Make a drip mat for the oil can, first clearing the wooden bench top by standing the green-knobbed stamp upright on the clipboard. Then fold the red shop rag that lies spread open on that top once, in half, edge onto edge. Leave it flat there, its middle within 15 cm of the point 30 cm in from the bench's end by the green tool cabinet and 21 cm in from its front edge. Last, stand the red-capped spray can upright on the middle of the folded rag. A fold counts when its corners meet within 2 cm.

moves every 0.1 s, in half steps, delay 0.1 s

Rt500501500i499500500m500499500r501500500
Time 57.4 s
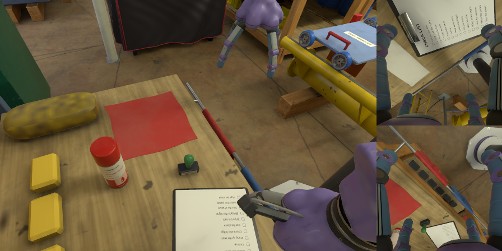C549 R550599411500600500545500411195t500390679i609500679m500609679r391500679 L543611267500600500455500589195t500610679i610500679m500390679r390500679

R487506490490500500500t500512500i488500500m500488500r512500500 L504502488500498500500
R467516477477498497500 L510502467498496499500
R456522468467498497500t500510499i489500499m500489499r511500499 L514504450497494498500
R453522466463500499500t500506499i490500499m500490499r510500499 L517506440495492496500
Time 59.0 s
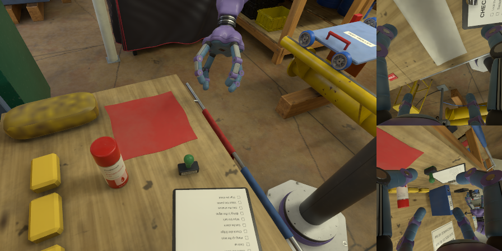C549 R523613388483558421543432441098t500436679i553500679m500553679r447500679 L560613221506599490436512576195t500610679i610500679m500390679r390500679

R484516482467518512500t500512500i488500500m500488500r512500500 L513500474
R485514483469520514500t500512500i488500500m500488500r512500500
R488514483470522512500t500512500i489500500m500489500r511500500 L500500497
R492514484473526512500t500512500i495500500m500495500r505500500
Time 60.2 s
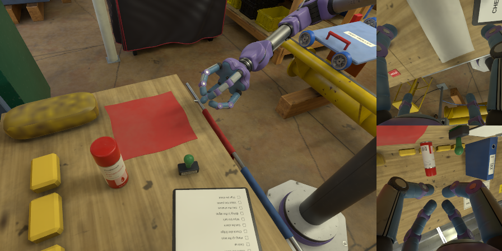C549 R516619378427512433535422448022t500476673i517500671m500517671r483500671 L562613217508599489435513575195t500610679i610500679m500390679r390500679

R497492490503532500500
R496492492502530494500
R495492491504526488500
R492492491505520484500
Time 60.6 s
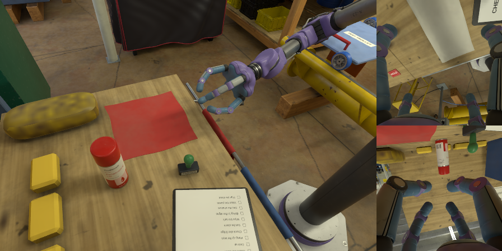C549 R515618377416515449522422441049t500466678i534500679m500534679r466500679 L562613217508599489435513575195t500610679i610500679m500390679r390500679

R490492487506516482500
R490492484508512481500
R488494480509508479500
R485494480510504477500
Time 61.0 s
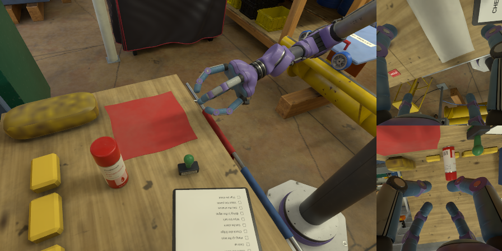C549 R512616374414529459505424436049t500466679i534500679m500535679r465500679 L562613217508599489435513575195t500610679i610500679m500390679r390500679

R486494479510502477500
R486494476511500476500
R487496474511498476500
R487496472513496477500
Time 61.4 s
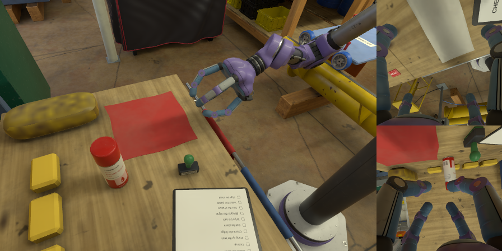C549 R510616370420546462493429430049t500466679i534500679m500535679r465500679 L562613217508599489435513575195t500610679i610500679m500390679r390500679

R488496470513496477500
R489498468513496477500
R492500465513494477500
R495502461514494476500
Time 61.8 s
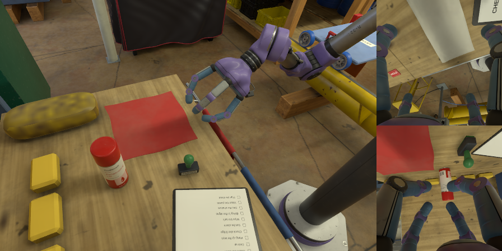C549 R508616362431563464484439423049t500466679i534500679m500535679r465500679 L562613217508599489435513575195t500610679i610500679m500390679r390500679

R498502458514494476500
R502504453516496477500
R504506453517496475500
R508508448521494473500
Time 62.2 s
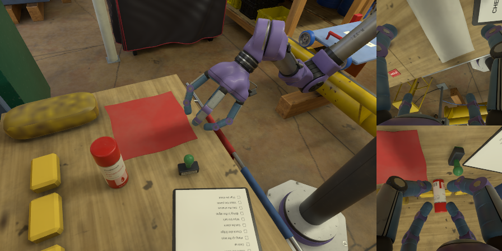C549 R508618353445578469477451416049t500466679i534500679m500535679r465500679 L562613217508599489435513575195t500610679i610500679m500390679r390500679

R511510445524492473500
R515510443526492474500
R514508457519496479500
R506504479510498490500
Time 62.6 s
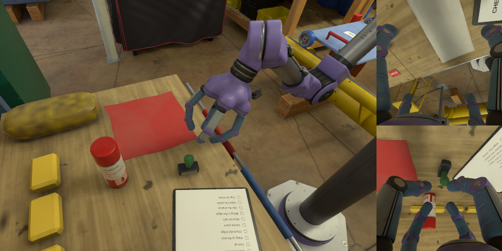C549 R511620342461590480475469408049t500466679i534500679m500535679r465500679 L562614217508599489435513575195t500610679i610500679m500390679r390500679

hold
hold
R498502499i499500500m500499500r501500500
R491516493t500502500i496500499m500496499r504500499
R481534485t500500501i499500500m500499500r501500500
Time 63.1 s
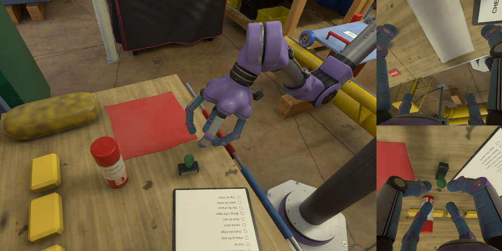C549 R511620342462591481475470408049t500466679i534500679m500535679r465500679 L562613217508599489435513575195t500610679i610500679m500390679r390500679

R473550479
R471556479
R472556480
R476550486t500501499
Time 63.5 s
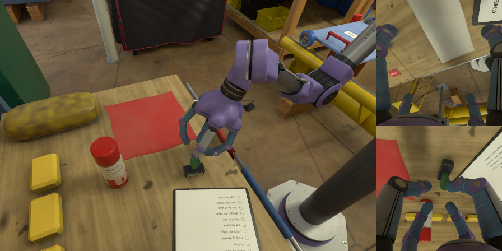C549 R506631338463591481474471408048t500466679i533500679m500533679r467500679 L562613217508599489435513575195t500610679i610500679m500390679r390500679

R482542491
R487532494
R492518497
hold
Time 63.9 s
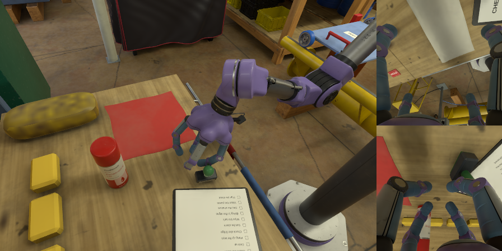C549 R502639336463591481475471408047t500467679i533500679m500533679r467500679 L562613217508599489435513575195t500610679i610500679m500390679r390500679

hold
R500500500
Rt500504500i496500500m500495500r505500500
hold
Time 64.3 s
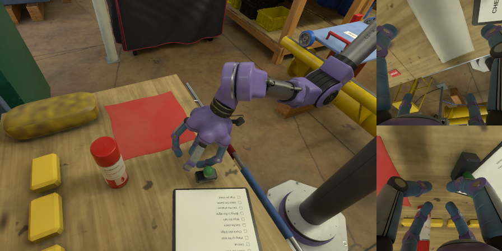C549 R502640336462591481475470408045t500468679i533500679m500533679r467500679 L562613217508599489435513575195t500610679i610500679m500390679r390500679

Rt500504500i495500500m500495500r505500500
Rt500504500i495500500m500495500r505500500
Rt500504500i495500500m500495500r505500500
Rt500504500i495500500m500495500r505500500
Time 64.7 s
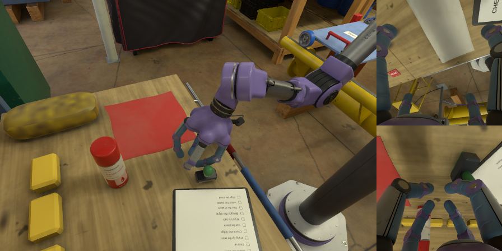C549 R502640336462591481475470408035t500473679i527500679m500527679r473500679 L562613217508599489435513575195t500610679i610500679m500390679r390500679

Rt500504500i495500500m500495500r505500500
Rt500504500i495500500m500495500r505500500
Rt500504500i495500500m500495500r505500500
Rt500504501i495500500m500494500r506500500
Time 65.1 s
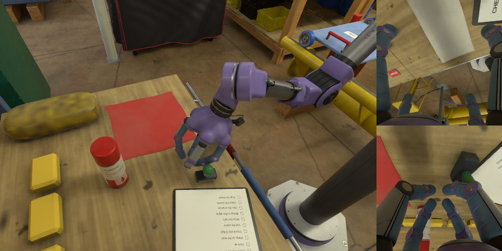C549 R502640336462591481475470408023t500478679i521500679m500520679r480500679 L562613217508599489435513575195t500610679i610500679m500390679r390500679

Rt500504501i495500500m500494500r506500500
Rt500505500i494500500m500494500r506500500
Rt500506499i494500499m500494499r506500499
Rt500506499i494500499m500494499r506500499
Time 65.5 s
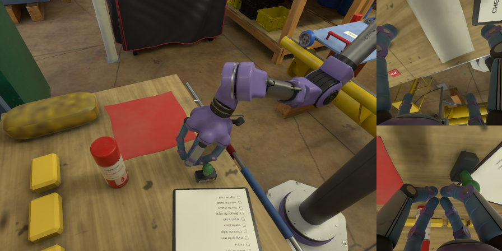C549 R502640336462591481475470408010t500484679i514500679m500514679r486500679 L562613217508599489435513575195t500610679i610500679m500390679r390500679

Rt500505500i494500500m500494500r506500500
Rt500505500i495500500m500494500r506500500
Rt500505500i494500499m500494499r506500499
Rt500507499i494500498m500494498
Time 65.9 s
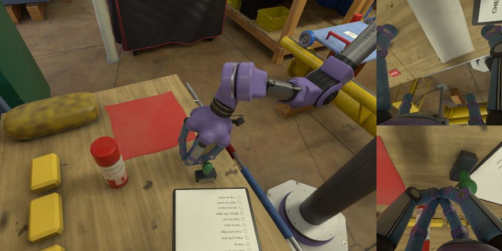C549 R502640336462591481475470408004t500488680i512500681m500511681r489500681 L562613217508599489435513575195t500610679i610500679m500390679r390500679

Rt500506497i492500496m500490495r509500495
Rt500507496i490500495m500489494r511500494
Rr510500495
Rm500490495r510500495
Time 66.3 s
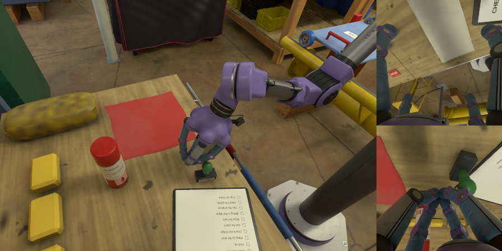C549 R502640336462591481475470408002t500489680i511500681m500511681r489500681 L562613217508599489435513575195t500610679i610500679m500390679r390500679

hold
R500498500t500505497m500491495r509500495
R500482500t500498498i499499497m501499497r501499497
R500464500t500485500i514499499m501514499r486499499
R504450501t500480500i526500501m501528501r472500501
R516448500500498500500t500480499i522500499m500523499r477500499
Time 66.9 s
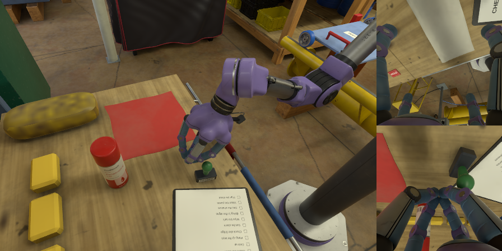C549 R502635336462591481475470408017t500480680i517499679m501517679r484499679 L562613217508599489435513575195t500610679i610500679m500390679r390500679

R533462493500496500500t500489499i513500499r486500499
R550484486501494498500m500504499r496500499
R559502480500492497500i501501500m499501500r499501500
R556512481500492500500
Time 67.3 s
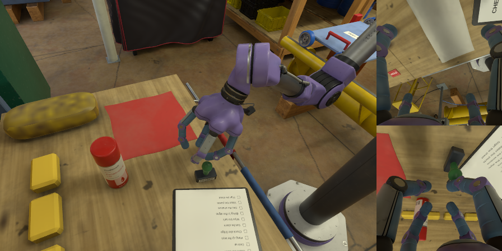C549 R510628334463591480478470407051t500465679i534499678m501535679r465499679 L562613217508599489435513575195t500610679i610500679m500390679r390500679

R541524484500494500500
R521532483501496498500
R503536487
R493536489
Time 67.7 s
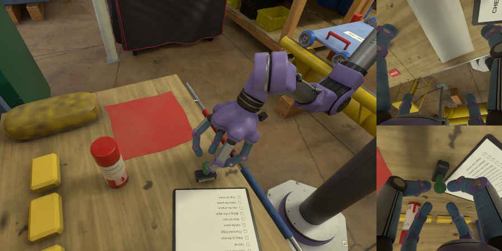C549 R517633330464591478481470406051t500465679i534500679m500535679r465500679 L562613217508599489435513575195t500610679i610500679m500390679r390500679

R489534491
R489528494
R494514498
R497504500
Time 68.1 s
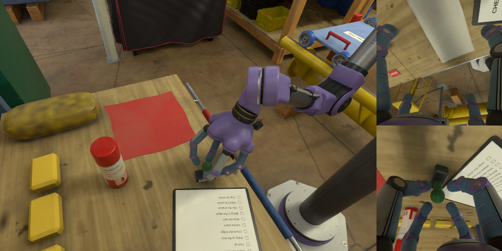C549 R515639328464591479481471406051t500465679i534500679m500535679r465500679 L562613217508599489435513575195t500610679i610500679m500390679r390500679

hold
hold
R499500502t500505500i496500500m500495500r505500500
R496500505
Rt500505500i495500500m500495500r505500500
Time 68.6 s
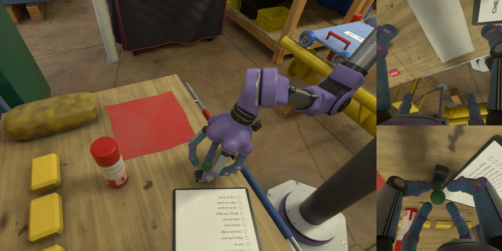C549 R515640329464591479481470406046t500467679i533500679m500533679r467500679 L562613217508599489435513575195t500610679i610500679m500390679r390500679

Rt500505500i495500500m500494500r506500500
Rt500505500i495500500m500495500r505500500
Rt500505500i495500500m500494500r506500500
Rt500505500i495500500m500494500r506500500
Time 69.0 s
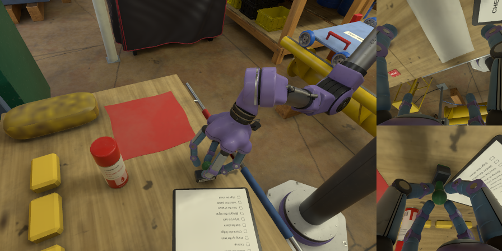C549 R514640329464591479481470406035t500473679i528500679m500528679r473500679 L562613217508599489435513575195t500610679i610500679m500390679r390500679

Rt500505500i495500500m500494500r506500500
Rt500500499i499500500m500499500r506500500
Rt500503498i495500497m500494497r505500497
R500502500500498500500t500505497i493500496m500492495r507500495
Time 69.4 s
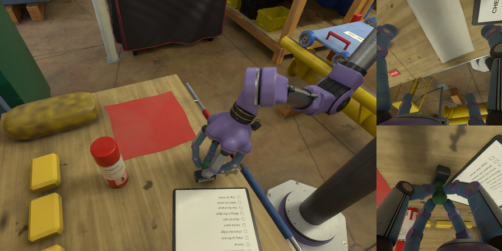C549 R514640329464591479481470406029t500476679i525500680m500524680r477500680 L562613217508599489435513575195t500610679i610500679m500390679r390500679

Ri494500497m500493496r505500496
Rm500494497
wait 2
R500480500
R500458497i494500497
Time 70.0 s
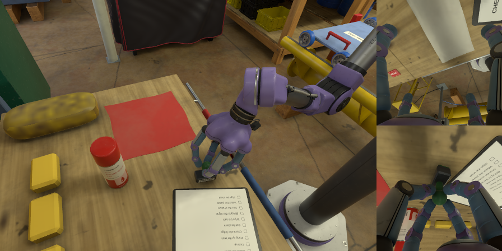C549 R514640329464591478482471406028t500476679i525500679m500524679r477500679 L562613217508599489435513575195t500610679i610500679m500390679r390500679

R502438481500492500500r506500497
R503436461500482500500
R506456441500472500500
R507482427500466500500
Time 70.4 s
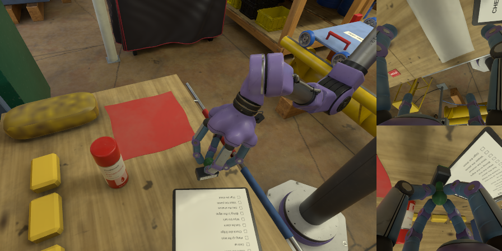C549 R515628324466591475490470405028t500476679i525500679m500524679r477500679 L562613217508599489435513575195t500610679i610500679m500390679r390500679

R507496421500464500500
R505500423498464499500
R507508434498468499500
R505516445500474500500
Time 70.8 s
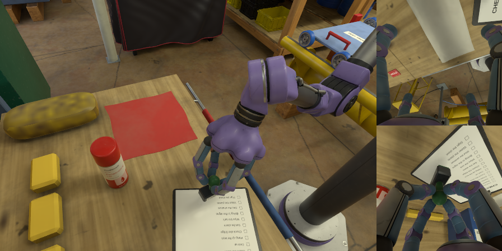C549 R516627307474591467515470406028t500476679i525500679m500524679r477500679 L562613217508599489435513575195t500610679i610500679m500390679r390500679

R505522458499480502500
R502526471499488502500
R500530484499492502500
R500532490
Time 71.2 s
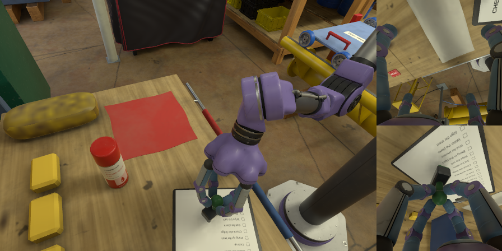C549 R517631299478591464526471408028t500476679i525500679m500524679r477500679 L562613217508599489435513575195t500610679i610500679m500390679r390500679

R501532496
R500526500500500500500
R502516501
R502508501
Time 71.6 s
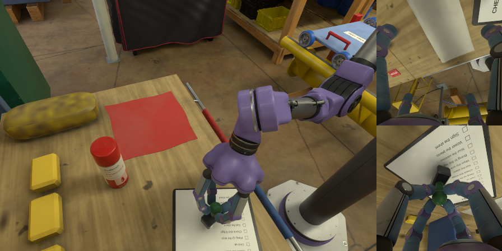C549 R517637298478591464528470409028t500476679i525500679m500524679r477500679 L562613217508599489435513575195t500610679i610500679m500390679r390500679

hold
hold
Rt500503499i495499498m501495498r504500498
Rt500501499i498500499m500498499r501500499
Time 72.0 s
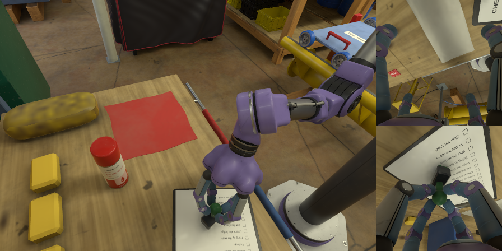C549 R517638298479591464528470409028t500476679i525500679m500524679r477500679 L562613217508599489435513575195t500610679i610500679m500390679r390500679

Rt500499500i501500500m500501500r499500500
Rt500497500i503500500m500503500r497500500
Rt500495500i505500500m500505500r495500500
Rt500492500i508500500m500509500r491500500
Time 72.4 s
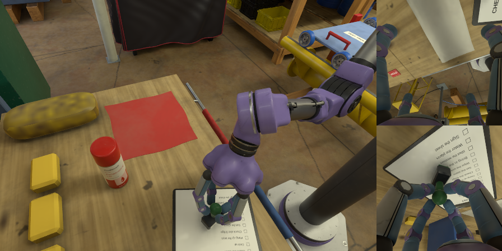C549 R517638298479591464528470409032t500474679i527500679m500526679r475500679 L562613217508599489435513575195t500610679i610500679m500390679r390500679

Rt500494500i505500500m500507500r493500500
Rt500497500m500504500
hold
hold
R502480507
